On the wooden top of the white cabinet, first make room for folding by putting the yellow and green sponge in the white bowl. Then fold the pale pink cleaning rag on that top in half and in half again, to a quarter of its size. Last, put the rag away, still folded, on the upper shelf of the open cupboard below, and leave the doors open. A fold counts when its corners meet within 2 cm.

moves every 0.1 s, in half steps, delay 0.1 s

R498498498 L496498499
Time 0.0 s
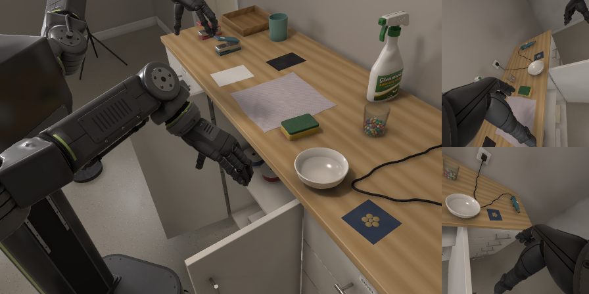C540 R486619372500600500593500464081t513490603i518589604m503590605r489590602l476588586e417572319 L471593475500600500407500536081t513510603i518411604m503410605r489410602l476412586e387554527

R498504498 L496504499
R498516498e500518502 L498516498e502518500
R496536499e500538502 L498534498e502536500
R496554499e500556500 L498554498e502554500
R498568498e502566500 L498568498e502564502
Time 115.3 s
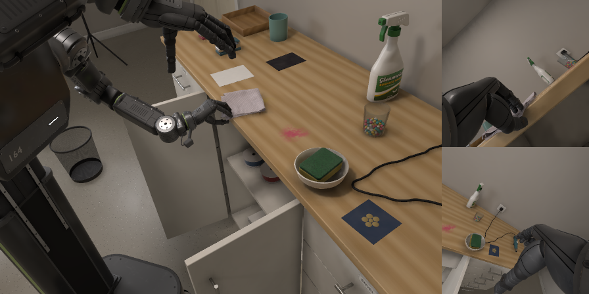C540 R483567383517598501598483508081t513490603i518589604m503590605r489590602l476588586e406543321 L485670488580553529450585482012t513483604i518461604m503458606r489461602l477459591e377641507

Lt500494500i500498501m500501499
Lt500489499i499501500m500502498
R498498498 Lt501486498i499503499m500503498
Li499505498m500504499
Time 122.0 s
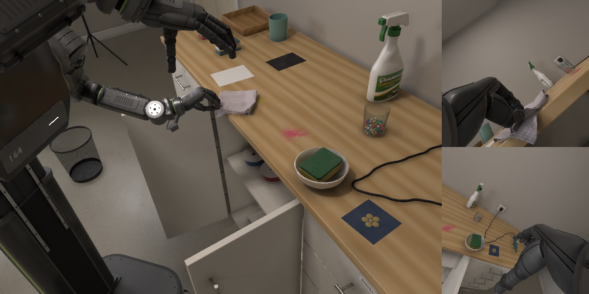C540 R483567383517598501598483508081t513490603i518589604m503590605r489590602l476588586e406543321 L477665498583553517448585489000t513472604i518463604m503463605r489462602l477460591e360636506

L497518507t500493498
L497514505t500494499i500501500m501499499r500497501l499498501
Lt500496500i500494501m500493500r500492501l499495501
Lt500498500i500489501m500489500r500493500l500492500
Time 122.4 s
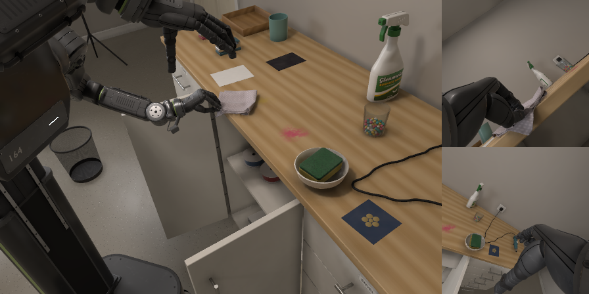C540 R483567383517598501598483508081t513490603i518589604m503590605r489590602l476588586e406543321 L477668499583553517448585490000t513472604i518462604m503461605r489461602l477459592e361636507

Lt500499500i500488501r500492500l500493500
Lt500499500i500489500l499494500
Lt500501500i500494500m500497500r500495500l500495500
L500496500t500503500i500497500m500497500r500495500l500495500
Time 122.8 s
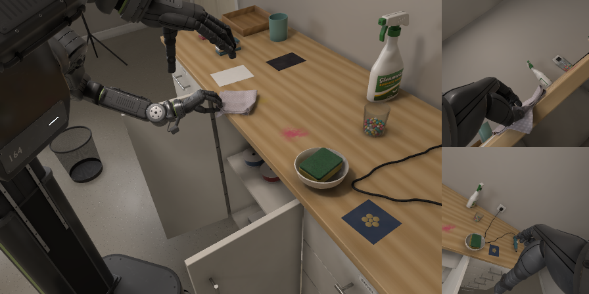C540 R483567383517598501598483508081t513490603i518589604m503590605r489590602l476588586e406543321 L477669499583553517448585490007t513470604i518450605m503451605r489452602l476451592e361636507

L500494500t500504500i500499500m500497500l501496500
L502492500t500504500i500498500m500496500r500496500l500496500
L502492500
L502492500l500498500
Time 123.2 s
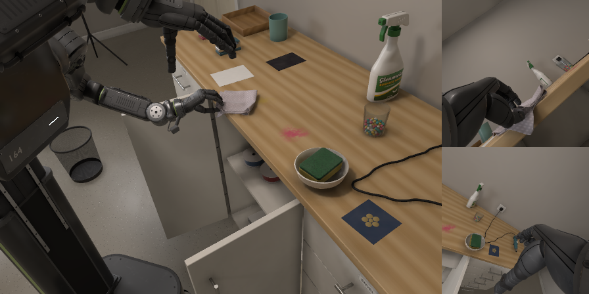C540 R483567383517598501598483508081t513490603i518589604m503590605r489590602l476588586e406543321 L477668499583553517448585490013t513473604i518448605m503448605r489447602l477446592e361636507

L502492500
hold
hold
hold
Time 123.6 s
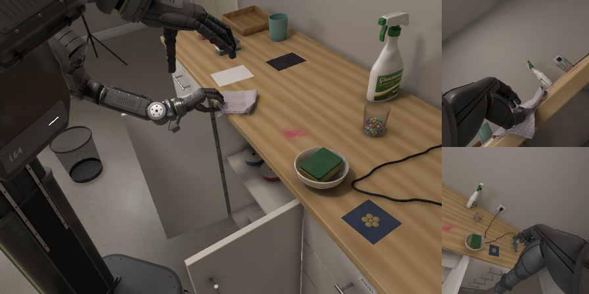C540 R483567383517598501598483508081t513490603i518589604m503590605r489590602l476588586e406543321 L478667499583553517448585490015t513475604i518447605m503446605r489446602l477444592e362636507

hold
L487498498500500498500t500502500i500498500m500498500r500498500l500498500
L475498498t500504500i500496500m500497500r500497500l500497500
L465500496m500496500r500496500l500496500
L458500493
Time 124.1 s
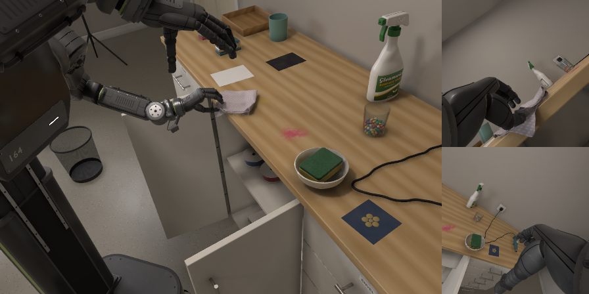C540 R483567383517598501598483508081t513490603i518589604m503590605r489590602l476588586e406543321 L476667499583553517448585490021t513478604i518444605m503444605r489443602l477441592e360635507

L454500492
L456500489
L466500492
hold
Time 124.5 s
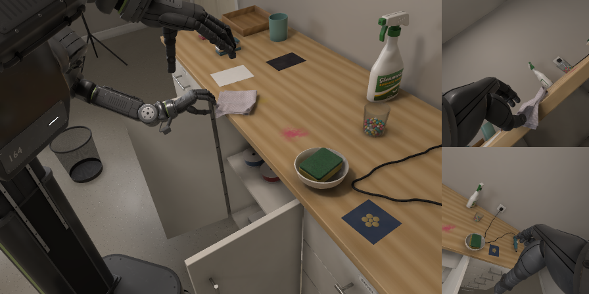C540 R483567383517598501598483508081t513490603i518589604m503590605r489590602l476588586e406543321 L470667498583553517448585490023t513478604i518443605m503442605r489442602l477440592e356633506

hold
hold
hold
hold
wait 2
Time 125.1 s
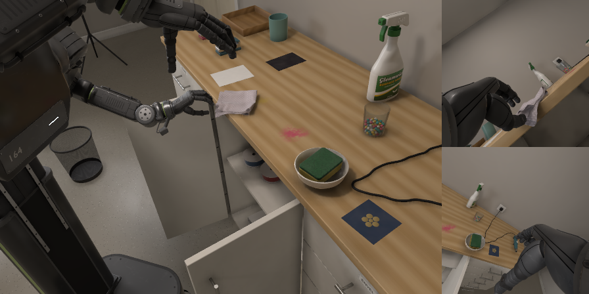C540 R483567383517598501598483508081t513490603i518589604m503590605r489590602l476588586e406543321 L468668498583553517448585490023t513478604i518443605m503442605r489442602l477440592e355632506

L511498496
L526496496500498500500
L538494495
L542494497
L540494499
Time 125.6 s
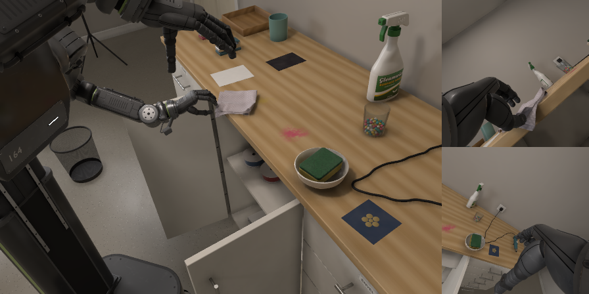C540 R483567383517598501598483508081t513490603i518589604m503590605r489590602l476588586e406543321 L472667497583553518448585489023t513478604i518443605m503442605r489442602l477440592e357635505

L537494502
L533494504
L527496503
L519496503
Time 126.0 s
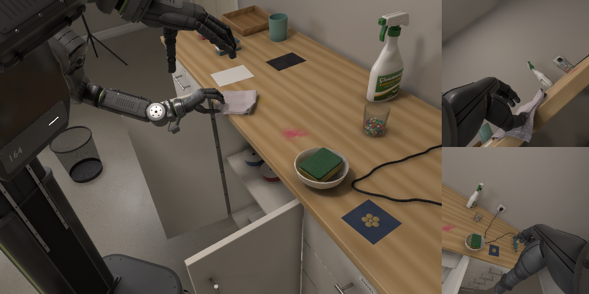C540 R483567383517598501598483508081t513490603i518589604m503590605r489590602l476588586e406543321 L479667498583553518448585489023t513478604i518443605m503442605r489442602l477440592e362638504

Le513502506
hold
hold
hold
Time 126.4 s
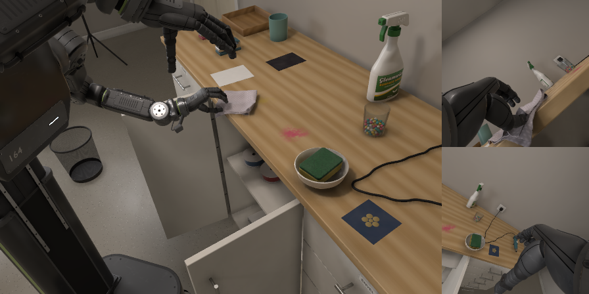C540 R483567383517598501598483508081t513490603i518589604m503590605r489590602l476588586e406543321 L480667498583553518448585489023t513478604i518443605m503442605r489442602l477440592e363639505

hold
L498498498r500505500l500505500
L497496496498500500500t500495499i500502499m500502499r500506500l500506500
L497498496t500499500i500502500m500502500r500502500l500502500
L495500497t500497500i500504500m500505500r500505500l500505500
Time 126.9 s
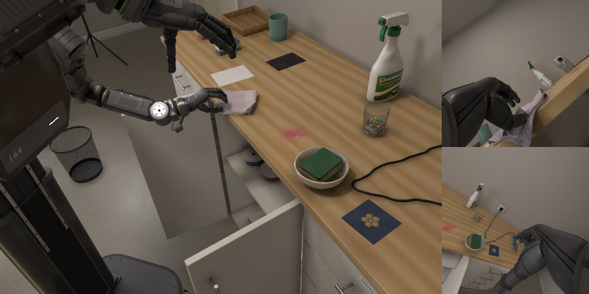C540 R483567383517598501598483508081t513490603i518589604m503590605r489590602l476588586e406543321 L480667498583553517448585489021t513477604i518444605m503443605r489446602l477445592e363639505

L493502497t500498501
L493502497i500504500m500505500r500505500l500506500
L493504497t500497500i500504500m500505500r500504500
L493504497t500495500i500504500m500505500r500505500l500505500
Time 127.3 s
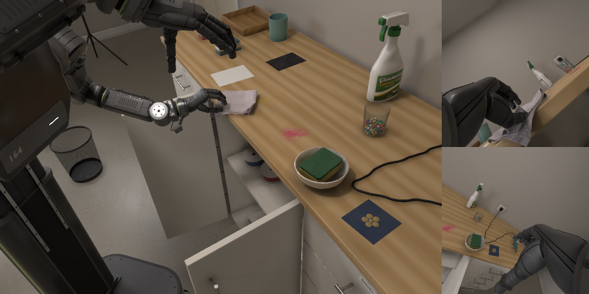C540 R483567383517598501598483508081t513490603i518589604m503590605r489590602l476588586e406543321 L480667498583553517448585488013t513474604i518449605m503449605r489451602l476450592e363639505

L491506497i500504500m500505500r500506500l500506500
Lt500496500i500504500m500505500r500506500l501506500
L494504499t500496500i500504500m500505500r500506500l501506500
Lt500495500i500504500m500505500r500506500l501505500
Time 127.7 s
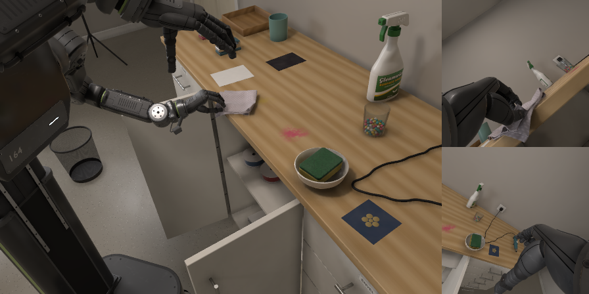C540 R483567383517598501598483508081t513490603i518589604m503590605r489590602l476588586e406543321 L479668497583553517448585488002t513469604i518453605m503455605r489458603l477457592e362639505

Li500504500m500505500
Lt500495500i500505500m500505500
Lt500494500i500505499m500505500
Lt500493499i500506498
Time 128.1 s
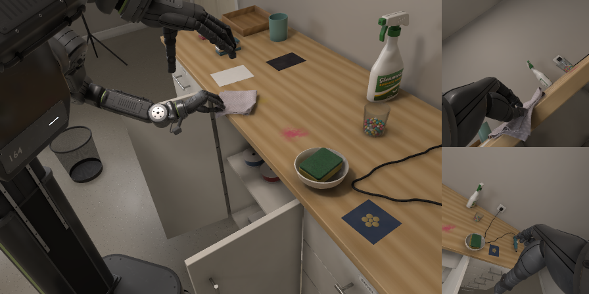C540 R483567383517598501598483508081t513490603i518589604m503590605r489590602l476588586e406543321 L479668497583553517448585488000t513467606i518456606m503460606r489462603l477460592e363639505

Lt500492499i500503499
Lt500490497i499506499m501504498
Lt501487495i499508497m501504497
Lt501486495i499510496
